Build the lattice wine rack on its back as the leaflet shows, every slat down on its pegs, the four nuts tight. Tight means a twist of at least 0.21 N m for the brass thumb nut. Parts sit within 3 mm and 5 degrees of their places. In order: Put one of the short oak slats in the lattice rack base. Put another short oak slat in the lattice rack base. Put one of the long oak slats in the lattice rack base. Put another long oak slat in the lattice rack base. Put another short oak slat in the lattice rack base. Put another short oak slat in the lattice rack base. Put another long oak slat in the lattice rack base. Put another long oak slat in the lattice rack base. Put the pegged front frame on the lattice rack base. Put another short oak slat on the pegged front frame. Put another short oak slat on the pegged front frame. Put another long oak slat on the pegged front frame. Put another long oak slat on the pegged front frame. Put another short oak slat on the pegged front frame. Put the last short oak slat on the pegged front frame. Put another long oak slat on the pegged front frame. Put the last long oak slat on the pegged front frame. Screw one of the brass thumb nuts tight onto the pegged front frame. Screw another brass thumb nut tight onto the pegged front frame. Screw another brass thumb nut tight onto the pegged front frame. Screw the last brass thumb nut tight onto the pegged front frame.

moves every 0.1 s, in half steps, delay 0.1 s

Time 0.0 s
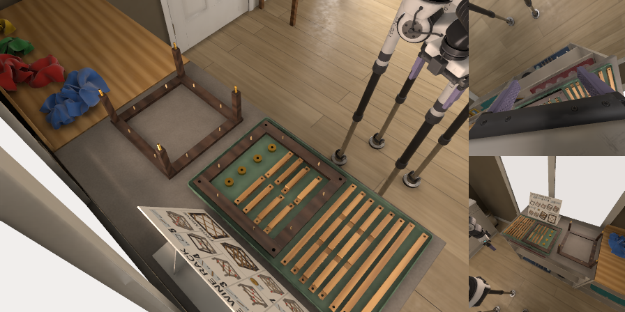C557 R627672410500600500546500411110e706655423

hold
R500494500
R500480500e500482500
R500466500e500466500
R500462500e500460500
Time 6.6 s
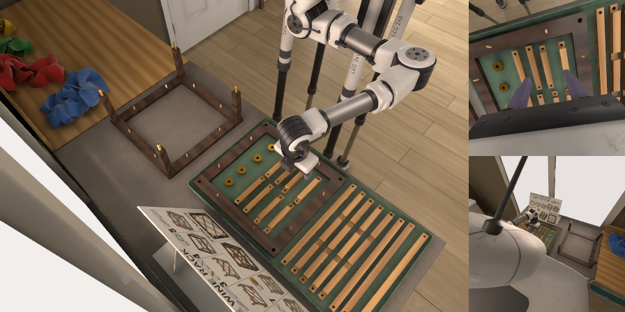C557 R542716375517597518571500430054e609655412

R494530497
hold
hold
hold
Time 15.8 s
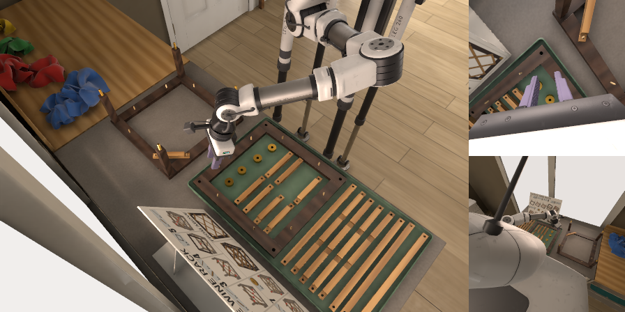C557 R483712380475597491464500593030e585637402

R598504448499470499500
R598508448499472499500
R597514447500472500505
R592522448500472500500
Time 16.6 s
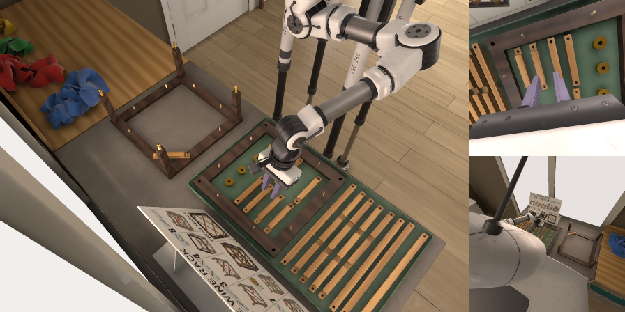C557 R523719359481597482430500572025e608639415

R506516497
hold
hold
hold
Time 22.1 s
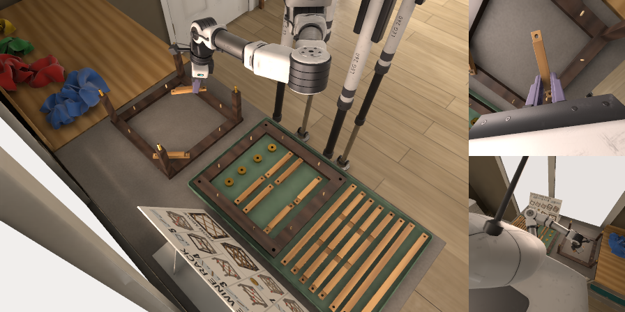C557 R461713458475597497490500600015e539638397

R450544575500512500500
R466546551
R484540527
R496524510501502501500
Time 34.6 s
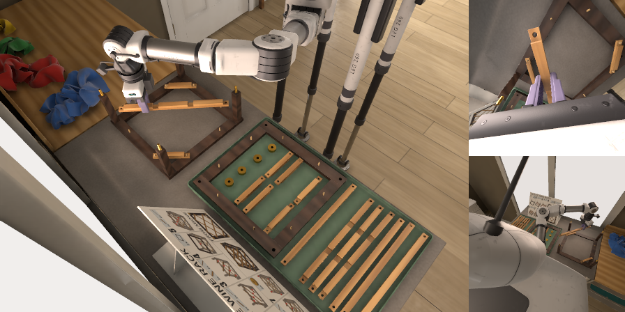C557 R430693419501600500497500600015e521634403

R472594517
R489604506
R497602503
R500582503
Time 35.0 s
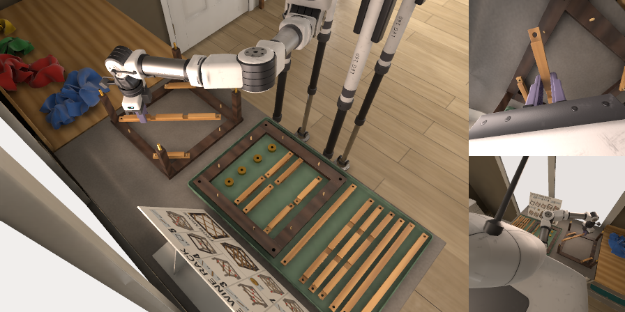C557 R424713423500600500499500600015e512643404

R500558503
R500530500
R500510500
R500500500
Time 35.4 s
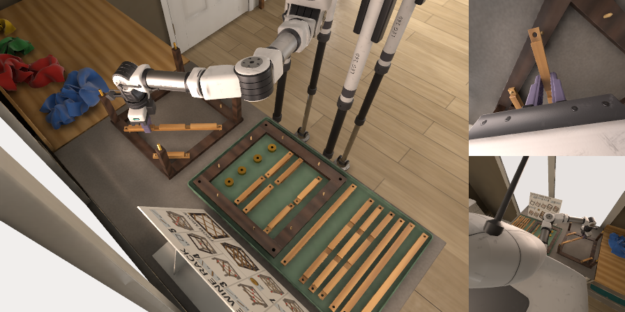C557 R424724423499600500499500600015e511650403

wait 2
R499504507
R497508514
R498508513
hold
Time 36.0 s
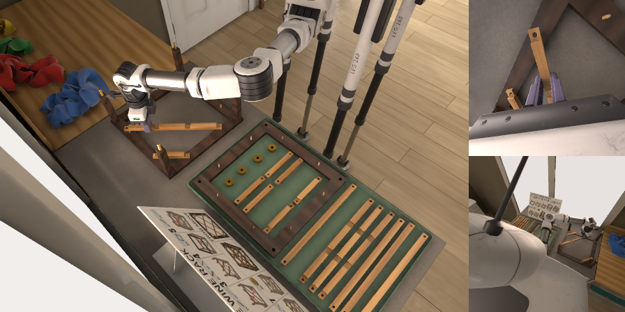C557 R424725425500600500499500600015e510650404

hold
hold
R501500501
R503504503
R501512501
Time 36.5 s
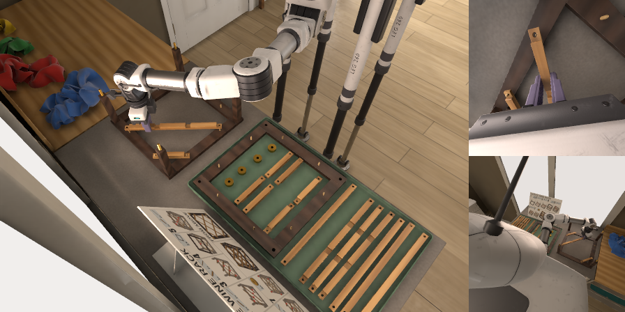C557 R424726425500600500499500600015e510651404

R500518500
R499522501
R499520501
R500512500
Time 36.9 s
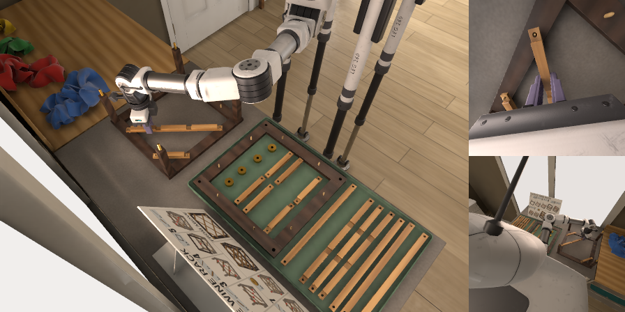C557 R424729426500600500499500600015e510652404

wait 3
R500502500500500500515
R500502500500500500512
hold
hold
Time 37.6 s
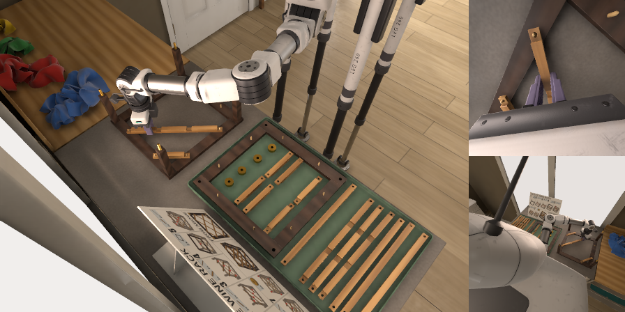C557 R424731426500600500499500600015e510653404

R500500500
hold
R500492500
R500462500
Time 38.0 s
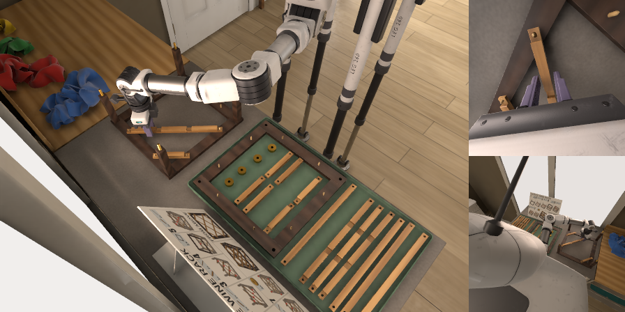C557 R424731426500600500499500600027e510653404

R503428497
R513412487
R528418478500498500500
R551442458501492499500
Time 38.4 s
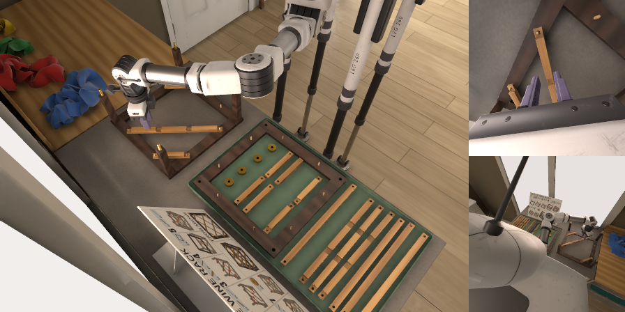C557 R425718425499600500499500600027e512646403

R568466441501488499496
R581478434500486500500
R585482433500484500500
R585486433500484500506
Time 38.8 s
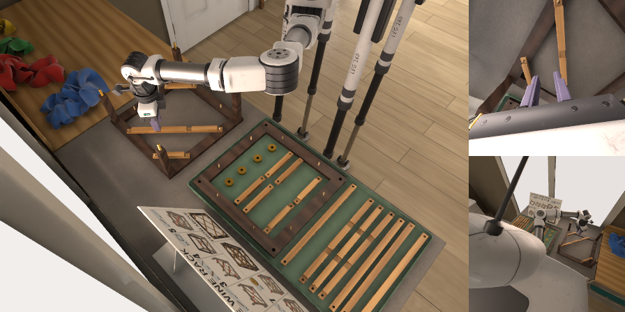C557 R439708413499600500491500600027e528640399

R584490434501486499500
R583494433501486499500
R583496430500484497500
R583498430499484499500
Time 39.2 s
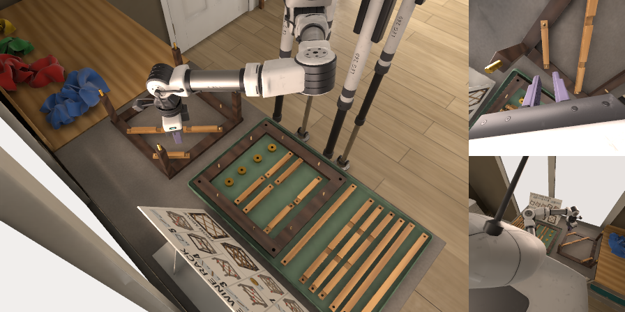C557 R457706398499600500480500598023e548638396

R583500430500484500500
R581502429500486500500
R581504429500486500500
R584504429499484499500
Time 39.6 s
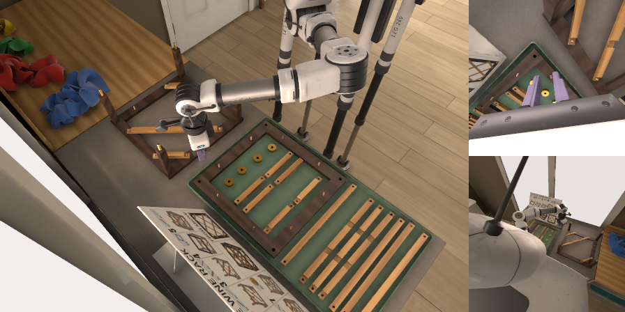C557 R475706383499600500469500595023e564638397

R588504430500484497500
R585504433501486499500
R583508433500486500500
R583510433500484500500
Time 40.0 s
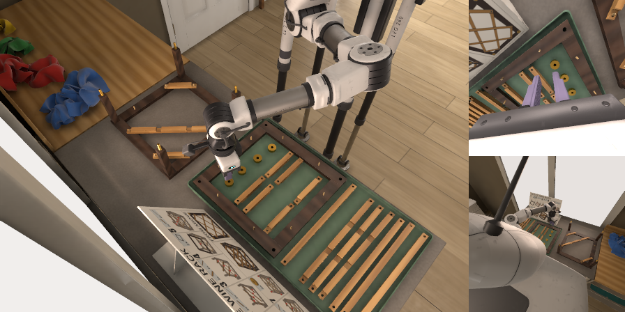C557 R494707367500600500458500591023e578639399

R583510433500484500500
R585510433499486499500
R587510431499486499500
R584512431500484500500
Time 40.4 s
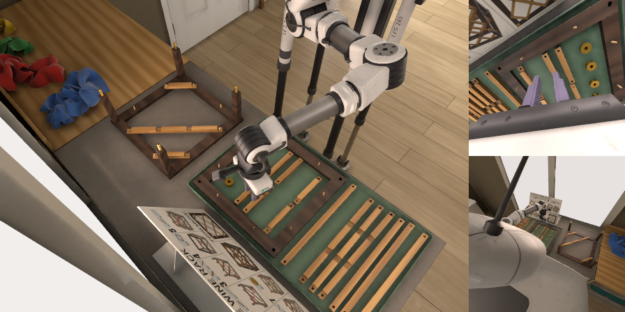C557 R512709352500600500448500585023e587641402

R580514433500484500500
R580518433499486499500
R580520433499486499500
R578520434500484500500
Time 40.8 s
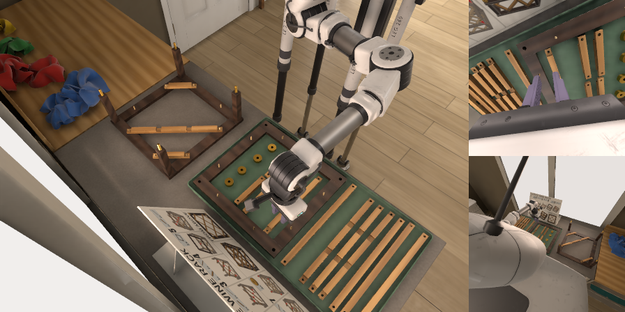C557 R530712337500600500439500579023e591645403

R578522434500484500500
R575528440499488499500
R568534447499492499500
R550536459
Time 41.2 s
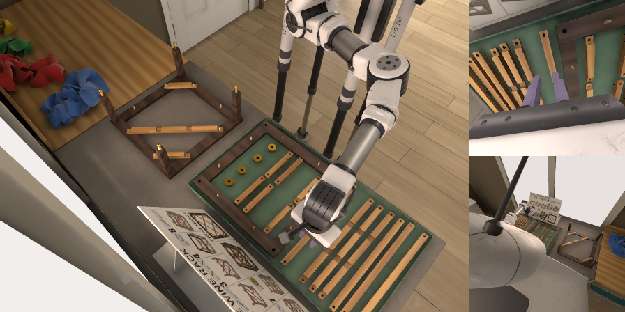C557 R547717323500600501430499572023e591650402

R530536473
R513522487
hold
hold
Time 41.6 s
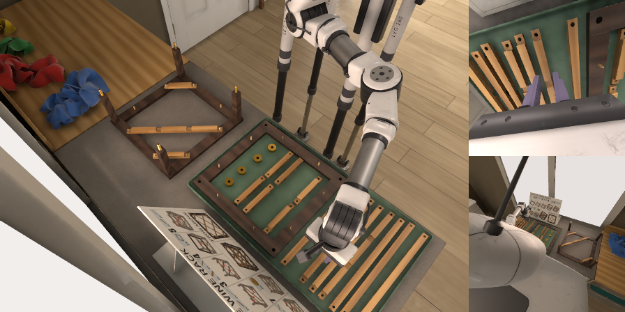C557 R554724317500600501429500571023e588656400

R500498500500498500500
hold
R497500500
R497502500
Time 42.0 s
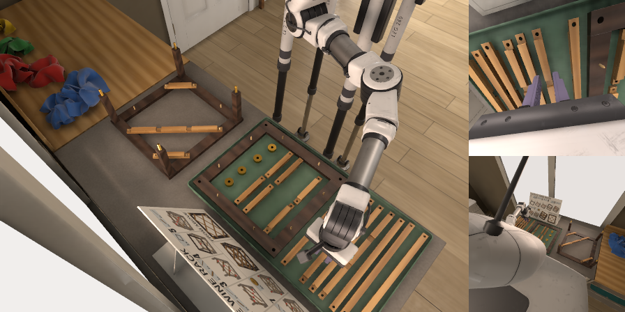C557 R555724317500600501429500570023e588655400

R499510499
R501522499
R500530500
R499532501
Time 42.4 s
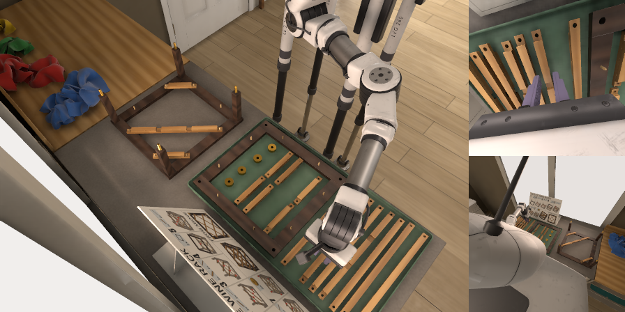C557 R554726317500600500429500570023e588657400

R500528500
R501520499
R501512499
R500504500
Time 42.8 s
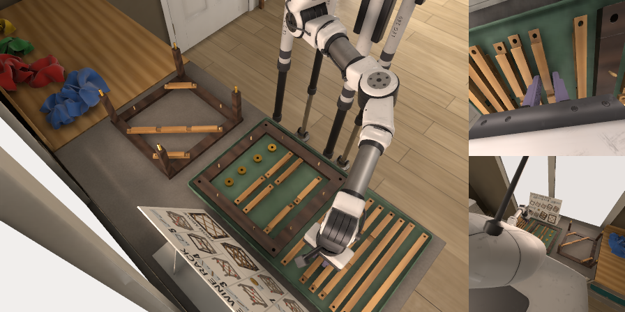C557 R554732317500600501429500570023e588660399

hold
R500500500499500501477
R500500500
R500500500500500500500
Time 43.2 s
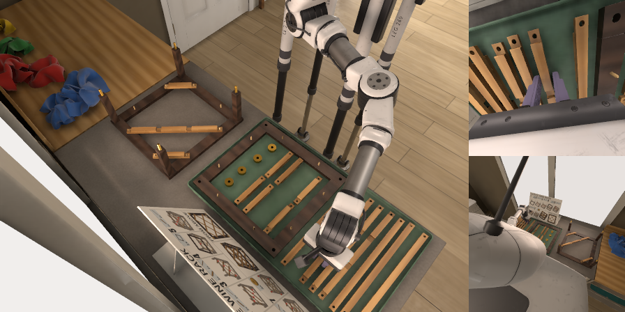C557 R554733317500600500429500570023e588660399

hold
hold
hold
R500498500
R500490500
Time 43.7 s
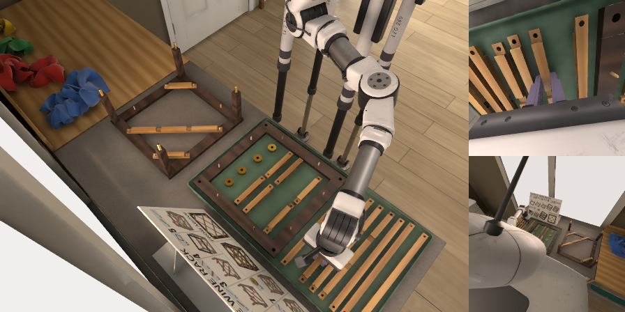C557 R554733317500600500429500570015e588660399

R500478500
R500458500
R500444500
R500440500
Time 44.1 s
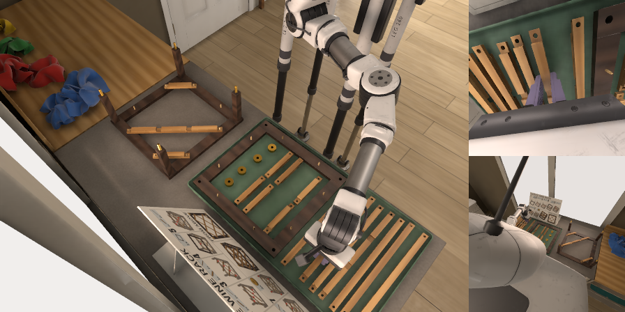C557 R554728316500600500429500570015e588657400

R499444501
R500458500
R500476500
R500490500
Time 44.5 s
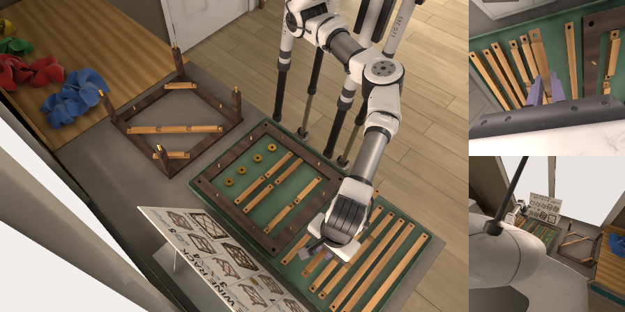C557 R554716317500600500429500570015e588652400

hold
hold
R480474517500502500500
R460450536500504500500
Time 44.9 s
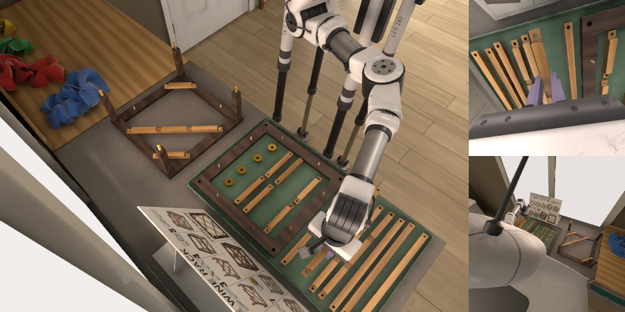C557 R554715317500600500429500570015e588651400

R444444555500510500500
R436454569501512499500
R430462574501514499500
R429466576501514501500
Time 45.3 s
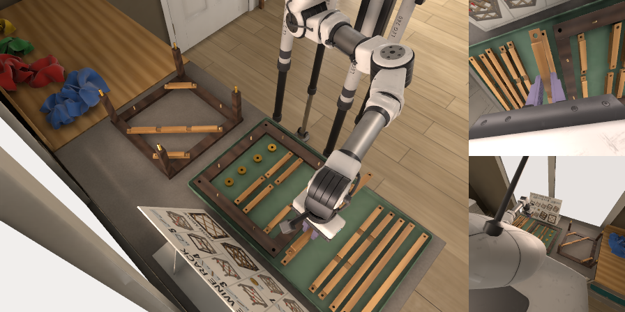C557 R543704328500600499433501574015e592643404

R424468577501514501500
R419470577503514500500
R417474579503514500500e489482500
R420478579500514500500
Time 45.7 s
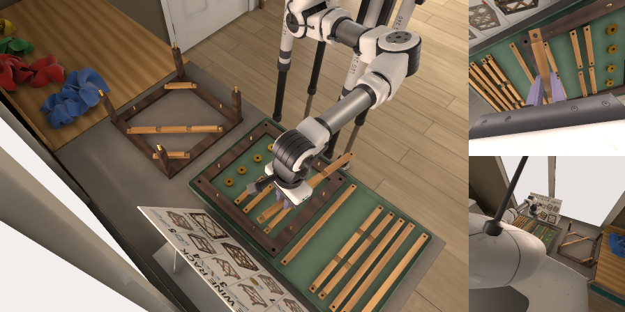C557 R527697344500600500441500581015e593636406

R422478577500514500500
R423478576501514501500
R423478576501514501500e473510484
R423480573500516500500e469516480
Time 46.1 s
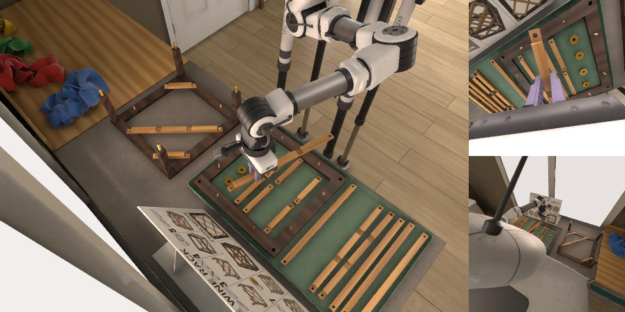C557 R510692362500600500450500587015e589632406

R423480576501514499500
R423480579501514499500
R423482579501514501500
R424482577501514501500
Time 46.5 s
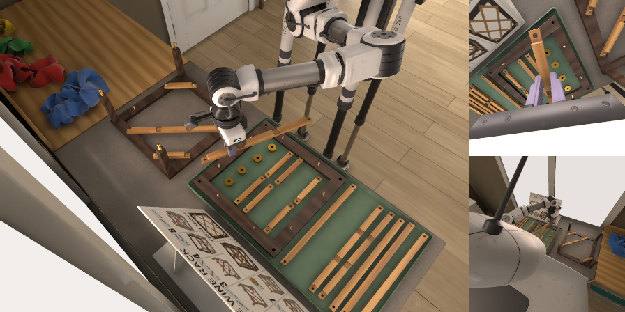C557 R493688378501600500460501592015e580632402

R424482577500514500500e437514478
R423482576500514500500e431518478
R420486576501514501500e425504487
R420486576500514500500
